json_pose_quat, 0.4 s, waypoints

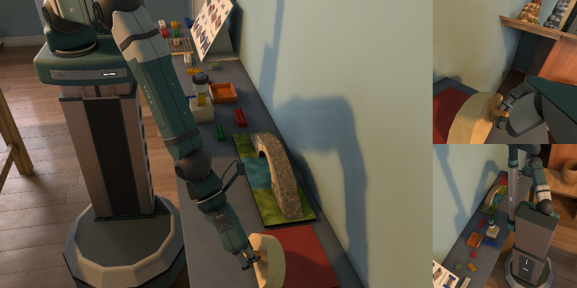R 626 441 887, -3 45 -89, 100 9 1, 11, tips 15 33 124, 20 59 125, 5 59 125. Base. Camera 1084 321 1565, -78 7 -62, 9 100 1
{"arm": {"position": [0.626, 0.441, 0.887], "rotation": [0.165, -0.657, -0.718, -0.159], "gripper": 0.011, "thumb": [0.015, 0.033, 0.124], "index": [0.020, 0.059, 0.125], "middle": [0.005, 0.059, 0.125]}, "base": [0.000, 0.000, 0.000]}

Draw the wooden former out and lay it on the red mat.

{"arm": {"position": [0.623, 0.450, 0.887], "rotation": [0.173, -0.658, -0.713, -0.170], "gripper": 0.000, "thumb": [0.019, 0.070, 0.106], "index": [0.019, 0.036, 0.115], "middle": [0.005, 0.046, 0.118]}}
